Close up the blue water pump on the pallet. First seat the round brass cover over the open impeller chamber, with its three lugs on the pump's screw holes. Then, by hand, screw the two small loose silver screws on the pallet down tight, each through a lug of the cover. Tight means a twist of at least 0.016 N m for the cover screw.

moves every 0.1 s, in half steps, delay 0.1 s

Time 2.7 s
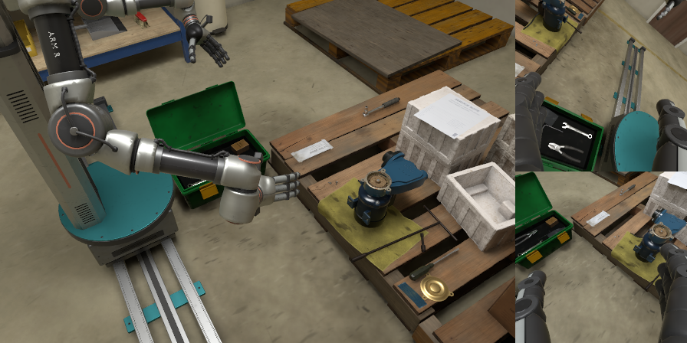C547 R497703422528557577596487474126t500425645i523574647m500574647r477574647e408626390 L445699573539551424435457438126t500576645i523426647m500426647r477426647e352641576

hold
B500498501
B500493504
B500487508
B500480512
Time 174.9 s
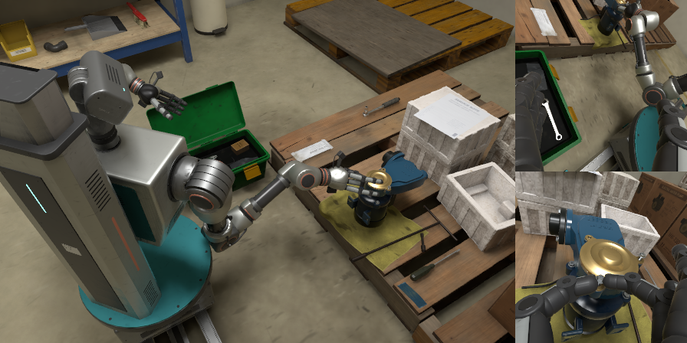C547 R579763476593529521531466411005t500487628i523583642m500510631r477583643e455781435 L412731538580551468492457410126t500576645i523426647m500426647r477426647e322762513

Re508506483
hold
hold
Ri500499501m500495497r500499500
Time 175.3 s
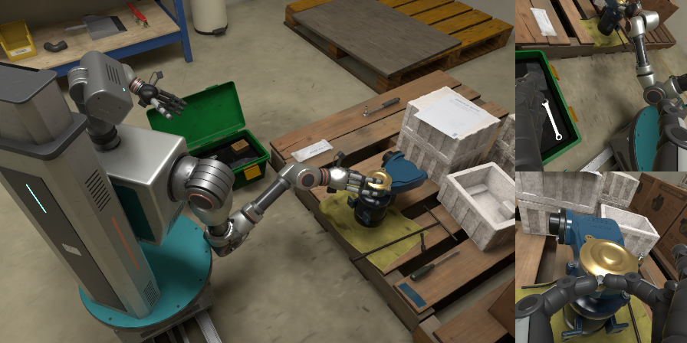C547 R579763476593529521531466411005t500487628i523583643m500510631r477582643e457782431 L412731538580551468492457410126t500576645i523426647m500426647r477426647e322762513

R500502500t500501500i500499500m500498499r500499500
Rt500499500i500500499m500501500r500501500
Rt500498500i500501500r500501500
Rt500497500i500501500m500502500
Rt500497500m500503500
Rt500493501i500503498m500507500r500503498
Rt500492502i500511493r500511493
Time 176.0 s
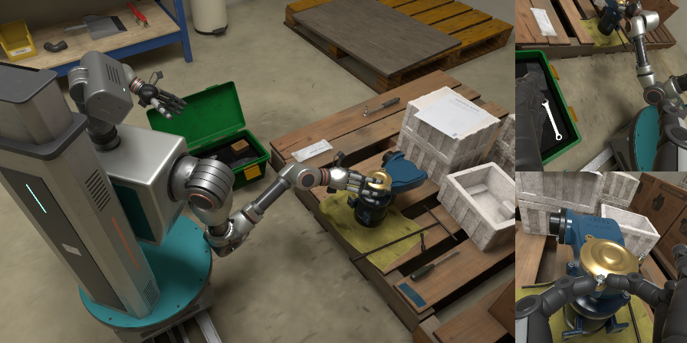C547 R579763476593529521531466411010t500485628i523584642m500513631r477583643e457782431 L412731538580551468492457410126t500576645i523426647m500426647r477426647e322762513

Rt500492502i500513491m500504500r500513491
Rt500498501i500513491r500513491
R500498500t500501500r500510493
R500494500i500506495r500506495
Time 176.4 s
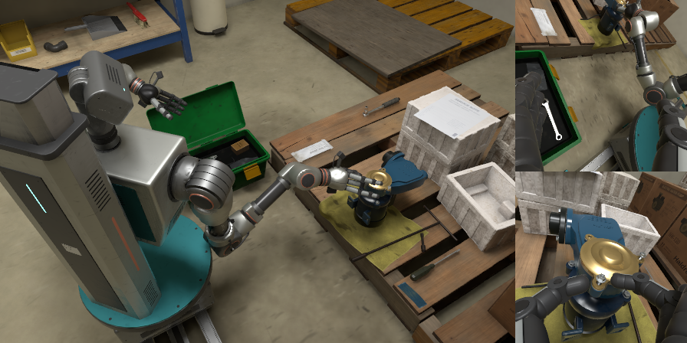C547 R579763476593529521531466411021t500479629i523599632m500518631r477599632e457782431 L412731538580551468492457410126t500576645i523426647m500426647r477426647e322762513

R500488500r500503497
R500482500t500501500r500502498
R500476500
R502472500
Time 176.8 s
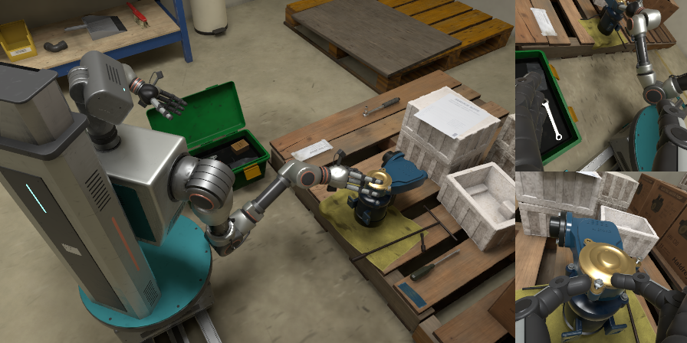C547 R579760476593529521531466411020t500480629i523602629m500518631r477599632e457781432 L412731538580551468492457410126t500576645i523426647m500426647r477426647e322762513

R502476500r500504496
R500488500
hold
Rr500503498
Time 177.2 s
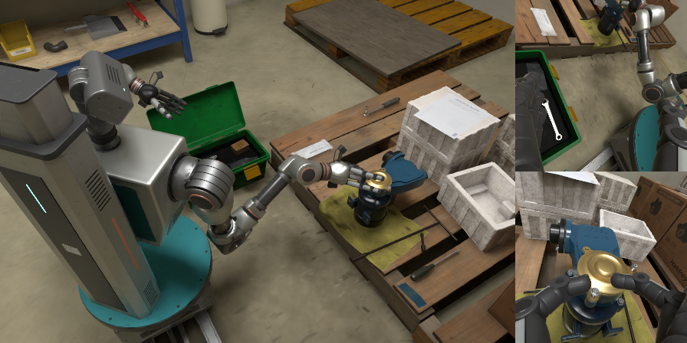C547 R579756476593529521531466411020t500481629i523602629m500518631r477600632e459781434 L412731538580551468492457410126t500576645i523426647m500426647r477426647e322762513

hold
Rt500498502m500502502
Rt500487512m500514511
Rt500468518m500534517
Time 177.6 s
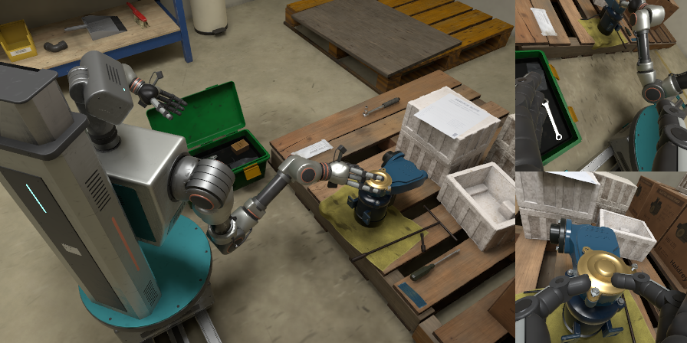C547 R579756476593529521531466411027t500477633i523602629m500522635r477602629e459781434 L412731538580551468492457410126t500576645i523426647m500426647r477426647e322762513

Rt500454514m500543513
Rt500460506m500537505
Rt500472499m500523499
Rt500485497m500513498
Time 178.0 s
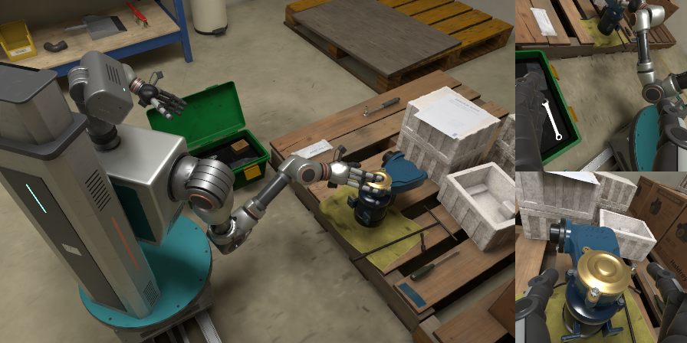C547 R579756476593529521531466411114t500434648i523602629m500565649r477602629e459781434 L412731538580551468492457410126t500576645i523426647m500426647r477426647e322762513

hold
hold
R502494500465488517500t500504499m500494499e560500488
R502488500430472535500t500510500m500488500
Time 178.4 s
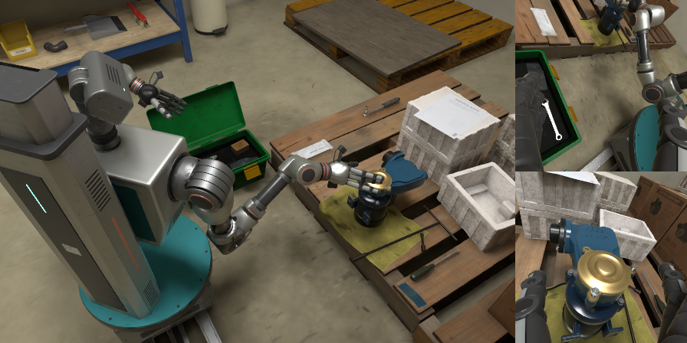C547 R579757476592532521533463413126t500425646i523602629m500574647r477602629e459781434 L412731538580551468492457410126t500576645i523426647m500426647r477426647e322762513

R502486500419460541500t500510499m500489499
R502488502421454545500t500510499m500489499
R502488502427446546500t500508499m500489500
R502488500435442545500t500507499m500488500e626442520
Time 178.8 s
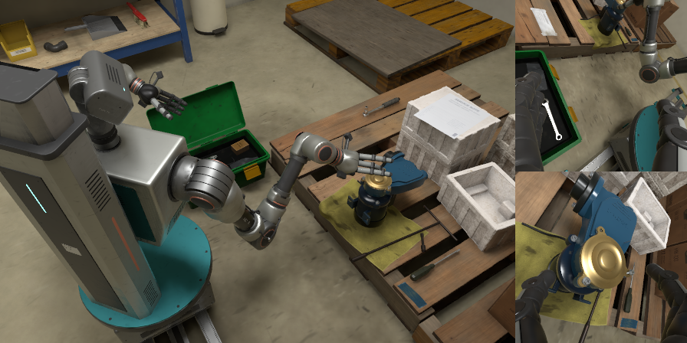C547 R579755477571568517568439459103t500438645i523602629m500558646r477603629e485777434 L412731538580551468492457410126t500576645i523426647m500426647r477426647e322762513

R504488499448448539500t500506500m500487500e579444554
R506490497463454533500t500507500m500488500e499436639
R502494500470458530500t500508500m500488500e461418680
R499496504467450532500t500509500m500488500e472388670
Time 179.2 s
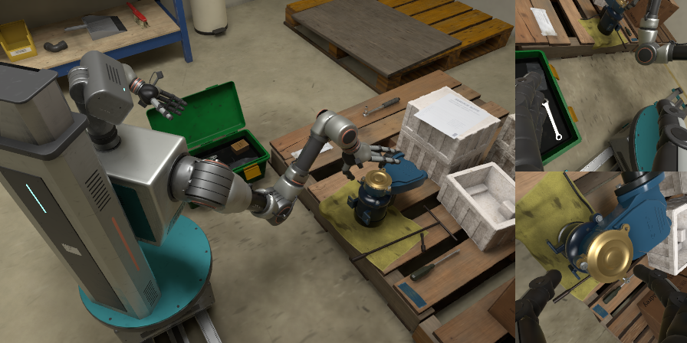C547 R580753476545589512589454509081t500445645i523602629m500543646r477603629e500765450 L412731538580551468492457410126t500576645i523426647m500426647r477426647e322762513

R501494504464434539500t500509500m500488500e498362643
R499494506468422544500t500509500m500488500e519356608
R499496506474414543500t500510500m500488500e531370569
R499500504479410531500t500509500m500488500e524398544
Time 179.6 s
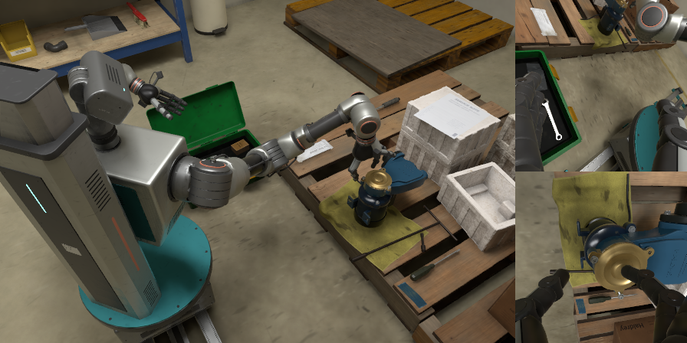C547 R579753477512599505578487561057t500454645i523602629m500529647r477603629e498738480 L412731538580551468492457410126t500576645i523426647m500426647r477426647e322762513

R500504502488406514500t500511500m500488500e503426533
R498506502495424503500t500512500m500488500e490454525
R498502500498464500500t500512500m500495500
R500500498498492500500t500512500m500495500
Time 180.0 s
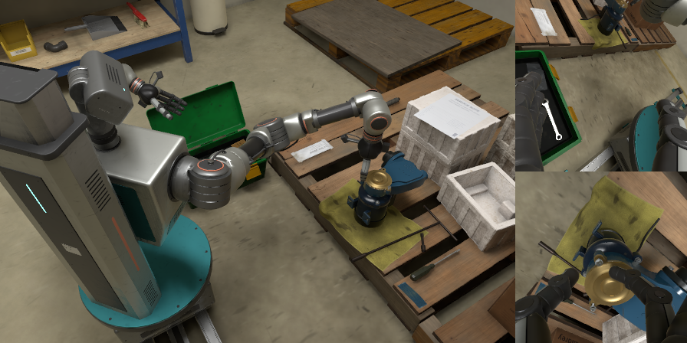C547 R578753477500600501531499595031t500466645i523602629m500515647r477603629e500721488 L412731538580551468492457410126t500576645i523426647m500426647r477426647e322762513

Rt500513500m500496500
Rt500513500m500497500
Rt500510500
Rt500506498i500499502m500490496r500498502
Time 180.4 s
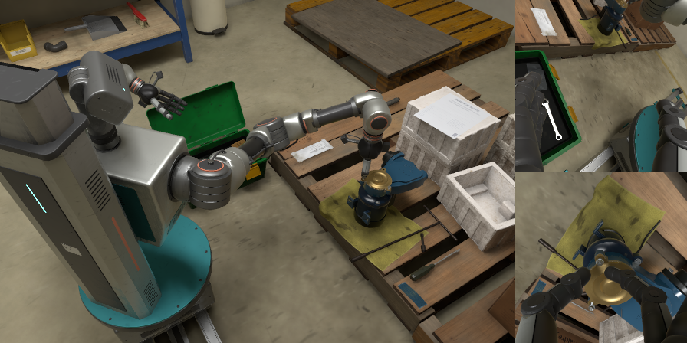C547 R579753477500600500530500595012t500482645i523602629m500511647r477603629e500721488 L412731538580551468492457410126t500576645i523426647m500426647r477426647e322762513

R500502500500494500500t500503500i500501500m500497500r500501500e497494504
R500504500500458500500t500505500m500496501e492474513
R500504502498420500500e487450522
R498504502498402500500t500505500m500497500e489450521
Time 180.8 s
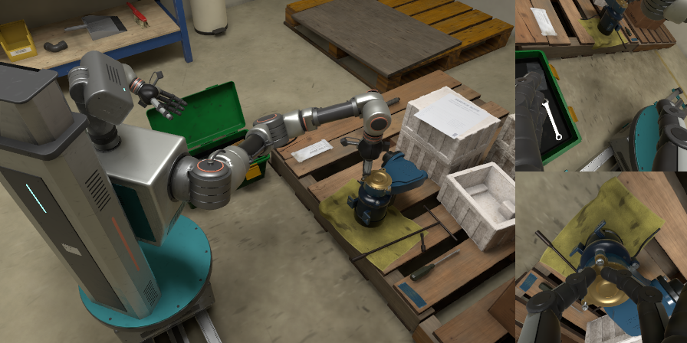C547 R579754477500600500509500600003t500486645i523602629m500507647r477602629e500718490 L412731538580551468492457410126t500576645i523426647m500426647r477426647e322762513

R498504500500400500500t500505500e492466513
R498506500500400500500t500505500e493482507
R498506500498406500500
R500502500498442500500t500505498i500500499m500492497r500499500
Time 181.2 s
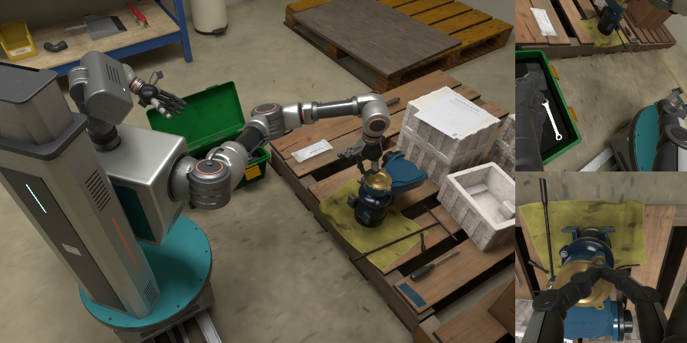C547 R578755477500600500438500578000t500490645i523601630m500506647r477602630e498710493 L412731538580551468492457410126t500576645i523426647m500426647r477426647e322762513

Rt500509496i500497502m500485493r500497503
R500500500500498500500t500513493i500494505m500479489r500494505
Ri500494505r500493505
Rt500512494i500503498r500503498
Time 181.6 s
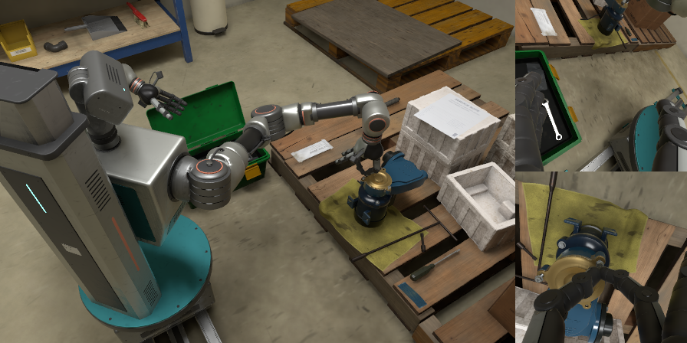C547 R578755477500600500426500567000t500492645i523594637m500504646r477595635e498711492 L412731538580551468492457410126t500576645i523426647m500426647r477426647e322762513

Ri500503498r500504497
Rr500505496
Ri500503498r500503497
Rr500503498
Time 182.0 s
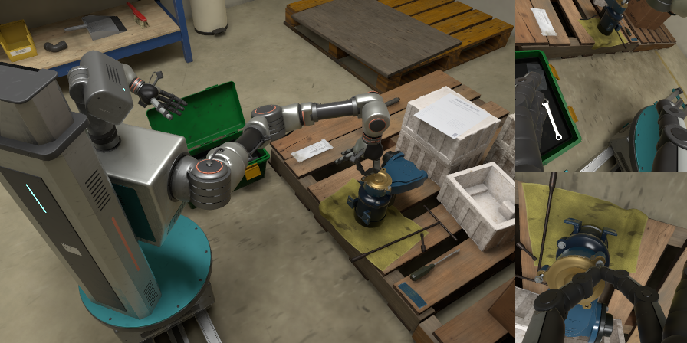C547 R578755477500600500426500567000t500492645i523596635m500504646r477599632e498711492 L412731538580551468492457410126t500576645i523426647m500426647r477426647e322762513

Ri500503498r500503498
hold
Ri500503498r500503498
Ri500503498
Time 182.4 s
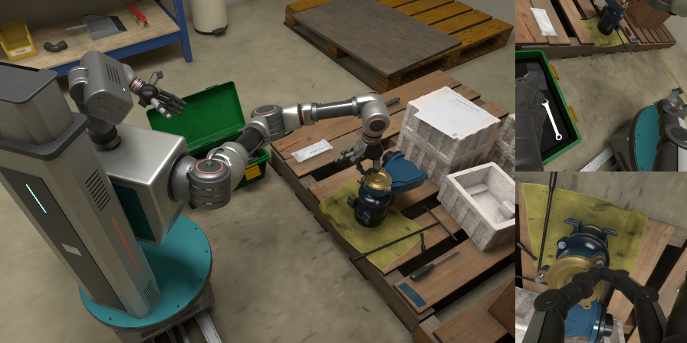C547 R578755477500600500426500567000t500492645i523599633m500504646r477601631e498711492 L412731538580551468492457410126t500576645i523426647m500426647r477426647e322762513

Ri500503498
Ri500503498r500502498
Ri500503498
Ri500502498
R500502500i500502498
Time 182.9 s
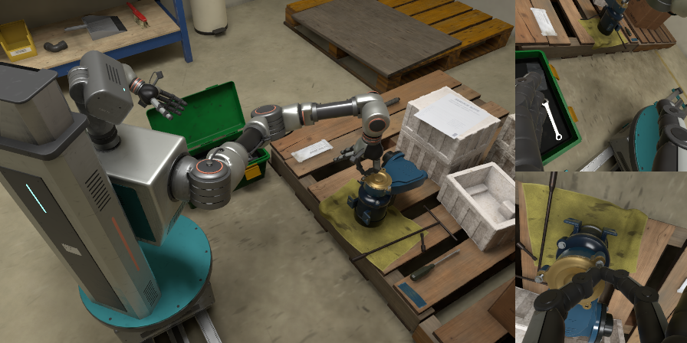C547 R578755477500600500426500567000t500492645i523603629m500504646r477603628e498711492 L412731538580551468492457410126t500576645i523426647m500426647r477426647e322762513

R500510500i500503497
R500518500i500503497
R500516500
R500512500i500503497
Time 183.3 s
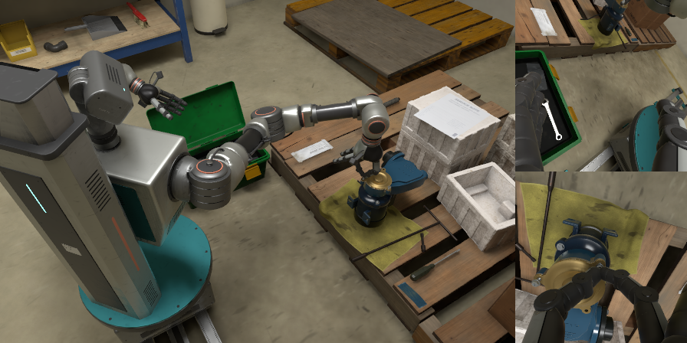C547 R578758477500600500426500567000t500492645i523604628m500504646r477603628e497713492 L412731538580551468492457410126t500576645i523426647m500426647r477426647e322762513

hold
hold
R502508500500550500500
R502510502500598500500e499486504
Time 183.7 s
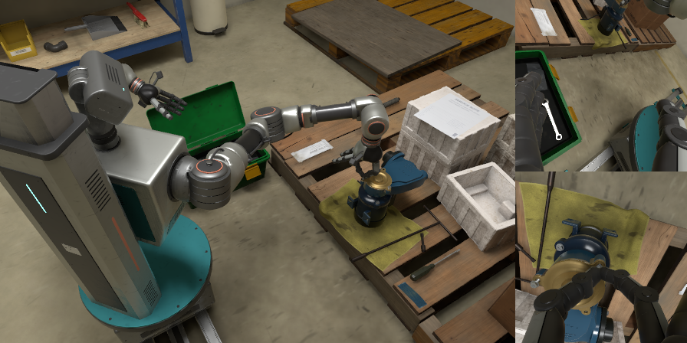C547 R578758477500600500429500571000t500492645i523606626m500504646r477603628e497713492 L412731538580551468492457410126t500576645i523426647m500426647r477426647e322762513

R502510502500616500500e497482506
R502510500500620500500m500481490e499486504
R502510498500620500500e502488502
R502510498500618500500e500490502
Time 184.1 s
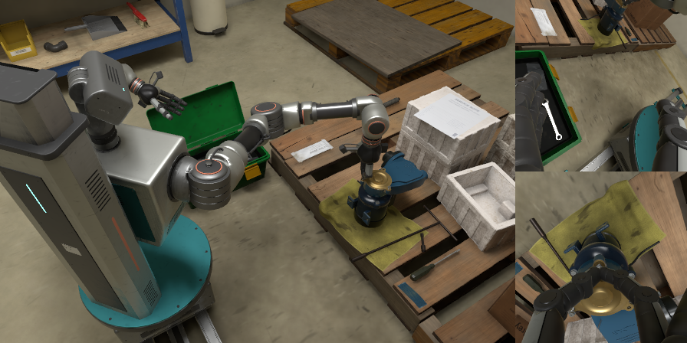C547 R579758477500600499520500598000t500492645i523606626m500504646r477603628e497708493 L412731538580551468492457410126t500576645i523426647m500426647r477426647e322762513

R502510498500618500500e500490502
R502510498500620500500e500490502
R500510498500620500500
R500510498500620500500
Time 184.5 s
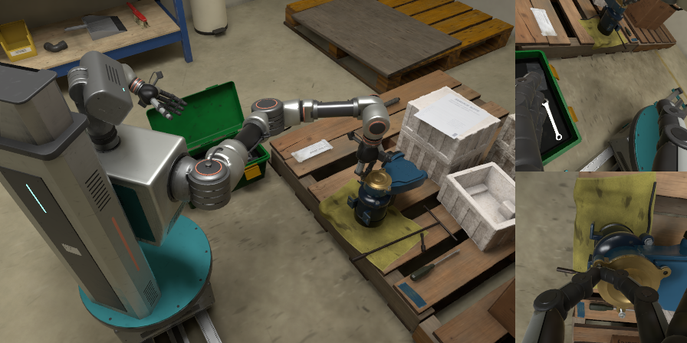C547 R579758477500600499583500555000t500492645i523606626m500504646r477603628e498706493 L412731538580551468492457410126t500576645i523426647m500426647r477426647e322762513

R500510498500618500500
R498510498500618500500e500488502
R498510500500620498500
R498510500500620498500
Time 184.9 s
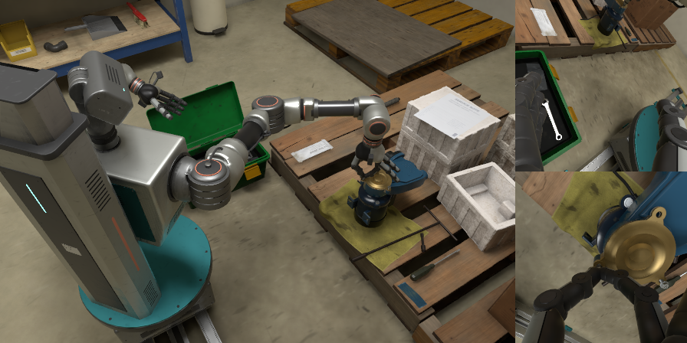C547 R579758476500600499595500470000t500492645i523606626m500504646r477603628e498704494 L412731538580551468492457410126t500576645i523426647m500426647r477426647e322762513

R498510500502618500500
R498510500502618500500
R498510500500620500500e498494502
R498510502500620500500e500490502
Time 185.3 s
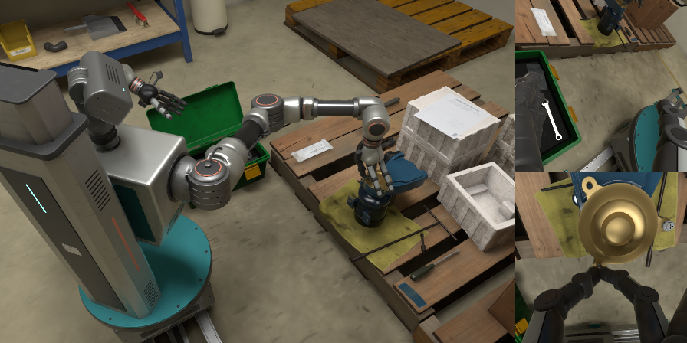C547 R579758476501600500536500407000t500492645i523606626m500504646r477603628e498703494 L412731538580551468492457410126t500576645i523426647m500426647r477426647e322762513

R498510502500618500500e498494502
R500510502500618500500e502494500
R500510502500620500500
R500508502500612500500
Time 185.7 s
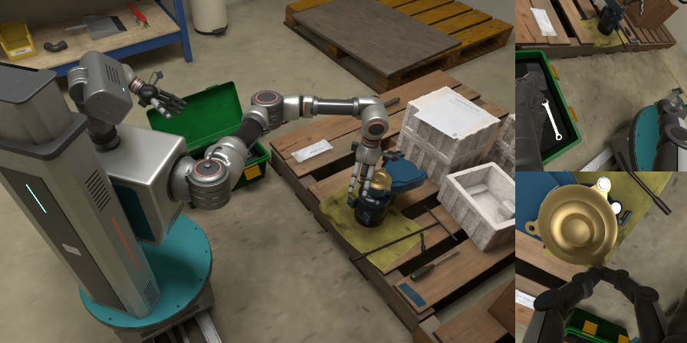C547 R578758476500600499449500414000t500492645i523606626m500504646r477603628e497700495 L412731538580551468492457410126t500576645i523426647m500426647r477426647e322762513

R500500502502570500500
R502492502502516500500
R502490502500454500500
R502490500500406500500
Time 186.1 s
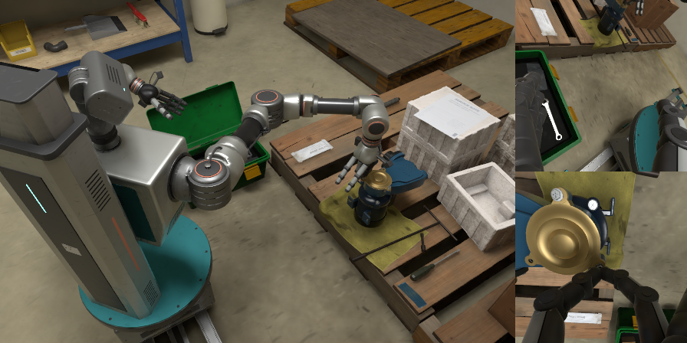C547 R578757476500600500429500430000t500492645i523606626m500504646r477603628e497699495 L412731538580551468492457410126t500576645i523426647m500426647r477426647e322762513

R500496498500386500500e500500500
R500496498500382500500
R502496500500382500500
R502498500500382502500e502502498
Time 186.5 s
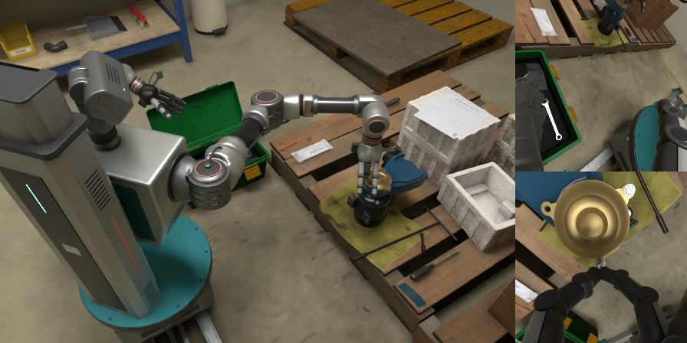C547 R579756476500600500509500400000t500492645i523606626m500504646r477603628e497700494 L412731538580551468492457410126t500576645i523426647m500426647r477426647e322762513

R502498500500382500500
R502498500500382500500
R500500500500382500500e500504500
R500502500500382500500
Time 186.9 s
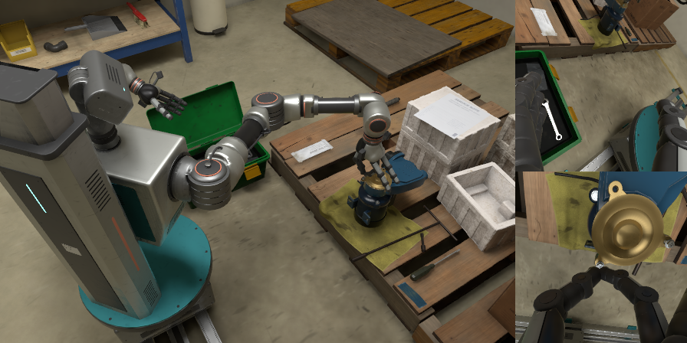C547 R579756476500600500583500445000t500492645i523606626m500504646r477603628e498701494 L412731538580551468492457410126t500576645i523426647m500426647r477426647e322762513

R500500502500384500500
R500500502500384502500
R500500502500382502500e502504498
R500500502500382500500
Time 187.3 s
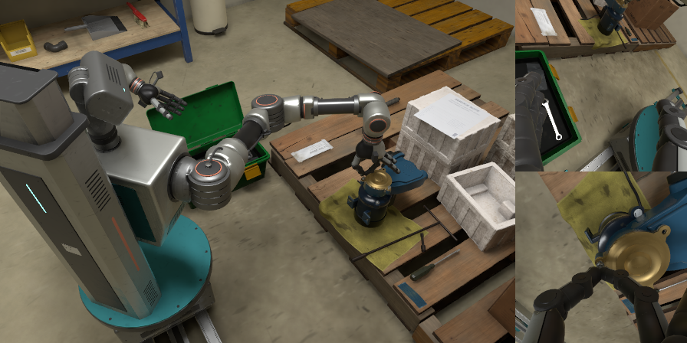C547 R579756477500600500598500519000t500492645i523606626m500504646r477603628e498703494 L412731538580551468492457410126t500576645i523426647m500426647r477426647e322762513

R500500502500382500500
R500502500500382500500
R500500500500382500500e502508498
R498500500500382502500
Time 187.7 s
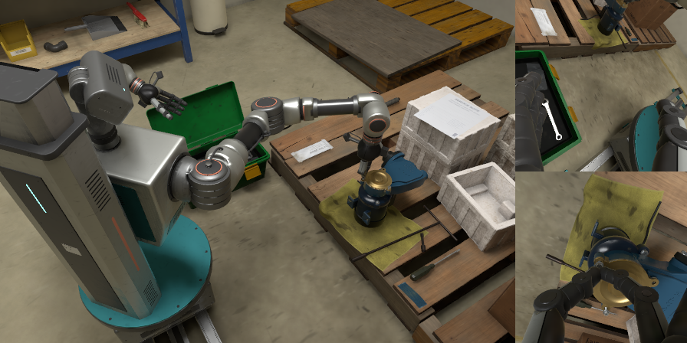C547 R579756477500600500546500589000t500492645i523606626m500504646r477603628e498705494 L412731538580551468492457410126t500576645i523426647m500426647r477426647e322762513

R498500500500382502500
R498500500500382500500e500510498
R498500500500384500500
R498500500500392500500
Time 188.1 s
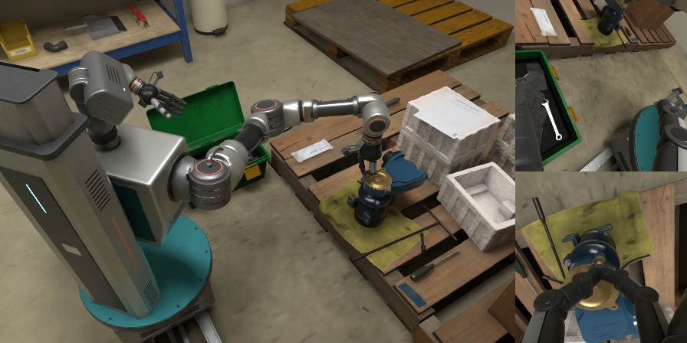C547 R578756477500600500459500591000t500492645i523606626m500504646r477603628e498707493 L412731538580551468492457410126t500576645i523426647m500426647r477426647e322762513

R500502498500432500500
R500500500500476500500
R500500500
hold
